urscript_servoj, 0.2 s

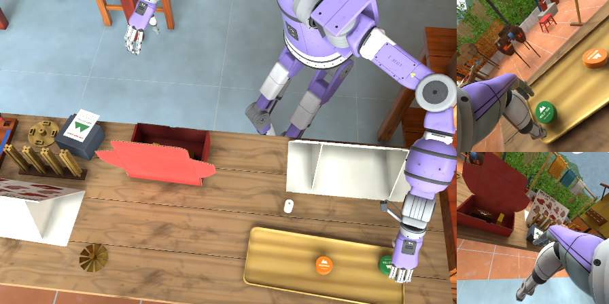R joints 22 63 11 130 64 -72 14, 430 -294 1007, 9 3 -100, 94 33 9, 96, tips 15 -12 123, 21 104 125, 4 106 125, -12 106 121. L joints 85 98 -104 70 95 -22 14, 278 726 853, -13 3 -99, -78 -62 9, 73, tips 15 -2 125, 21 -90 125, 4 -91 125, -13 -91 122. Torso joints 454. Base. Camera 855 716 2142, -29 -39 -88, -78 62 -2
servoj([0.3769, 1.1075, 0.1937, 2.2731, 1.1133, -1.2611, 0.2462]) # right
rq_move(0) # right
set_thumb([0.015, -0.012, 0.123]) # right
set_index([0.021, 0.104, 0.125]) # right
set_middle([0.004, 0.106, 0.125]) # right
set_ring([-0.012, 0.106, 0.121]) # right
servoj([1.4830, 1.7151, -1.8118, 1.2175, 1.6636, -0.3832, 0.2390]) # left
rq_move(60) # left
set_thumb([0.015, -0.002, 0.125]) # left
set_index([0.021, -0.090, 0.125]) # left
set_middle([0.004, -0.091, 0.125]) # left
set_ring([-0.013, -0.091, 0.122]) # left
set_torso([0.454])
set_base([0.000, 0.000, 0.0000])

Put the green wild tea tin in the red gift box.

servoj([0.3730, 1.1070, 0.1983, 2.2749, 1.1140, -1.2615, 0.2458]) # right
set_index([0.021, 0.106, 0.125]) # right
set_middle([0.004, 0.107, 0.125]) # right
set_ring([-0.012, 0.107, 0.121]) # right
servoj([1.4279, 1.6320, -1.8787, 1.1605, 1.6988, -0.2776, 0.2770]) # left
rq_move(93) # left
set_thumb([0.015, -0.009, 0.125]) # left
set_index([0.021, -0.087, 0.125]) # left
set_middle([0.004, -0.089, 0.125]) # left
set_ring([-0.013, -0.090, 0.122]) # left
set_base([0.000, 0.000, 0.0002])
